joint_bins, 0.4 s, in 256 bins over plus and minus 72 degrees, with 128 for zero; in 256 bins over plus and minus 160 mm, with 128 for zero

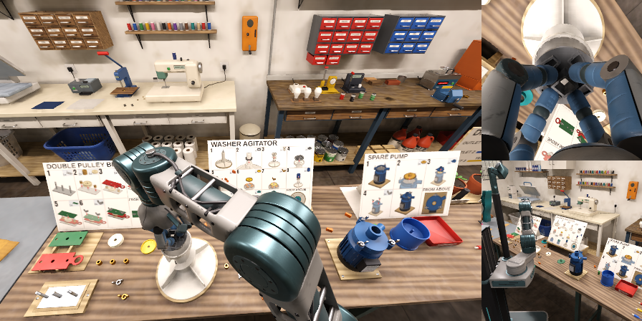R joints -64 -37 21 80 1 79 -38, 59 558 259, 0 0 -100, -74 67 0, 23, tips 0 -19 158, 24 0 158, 0 23 158, -19 0 157. Torso joints 595. Base. Head 45 41. Camera 0 223 775, 53 53 -66, 70 -71 0

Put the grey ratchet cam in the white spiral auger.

129 126 130 134 128 121 129 14 128 128 128 128 128 128 128 128 128 128 128 128 128 128 128 128 128 128
